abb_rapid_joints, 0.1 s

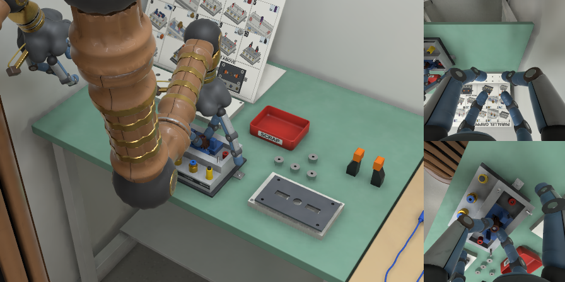R joints -33 7 4 93 0 -99 31, 523 9 74, 0 1 -100, 100 -3 0, 13, tips 0 -16 178, 116 0 177, 1 16 177, -116 0 177. L joints 9 -37 3 144 3 -79 -48, 380 304 221, 46 6 -88, -72 61 -33, 50, tips 0 35 179, 35 0 179, 0 -35 179, -34 0 179. Torso joints 645. Base. Camera -348 -800 1102, 56 50 -66, 67 -74 0
T_ROB_R: MoveAbsJ [-32.6,6.5,3.7,92.6,0.0,-98.9,30.7], vmax, fine, tool0;
T_ROB_R: g_MoveTo 12.6;
T_ROB_R: Set_thumb [0.0,-16.4,177.6];
T_ROB_R: Set_index [115.6,0.0,177.0];
T_ROB_R: Set_middle [0.7,15.9,177.3];
T_ROB_R: Set_ring [-115.7,0.1,177.3];
T_ROB_L: MoveAbsJ [9.2,-36.6,2.9,143.8,3.3,-79.3,-47.9], vmax, fine, tool0;
T_ROB_L: g_MoveTo 49.8;
T_ROB_L: Set_thumb [0.0,34.8,179.2];
T_ROB_L: Set_index [35.0,0.0,178.9];
T_ROB_L: Set_middle [0.0,-34.6,178.9];
T_ROB_L: Set_ring [-34.1,0.0,178.7];
Set_torso [645.0];
Set_base [0.0,0.0,0.0];

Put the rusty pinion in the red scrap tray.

T_ROB_R: MoveAbsJ [-32.5,6.5,3.7,92.8,0.0,-99.2,30.6], vmax, fine, tool0;
T_ROB_R: g_MoveTo 0.0;
T_ROB_R: Set_thumb [0.0,-4.8,171.0];
T_ROB_R: Set_index [115.2,0.0,177.2];
T_ROB_R: Set_middle [-0.9,-1.1,167.3];
T_ROB_R: Set_ring [-115.8,0.1,177.2];
T_ROB_L: g_MoveTo 49.1;
T_ROB_L: Set_thumb [0.0,34.5,178.3];
T_ROB_L: Set_index [34.9,0.0,178.5];
T_ROB_L: Set_middle [0.0,-34.4,178.4];
T_ROB_L: Set_ring [-34.4,0.0,178.4];
Set_base [-0.1,0.0,0.0];
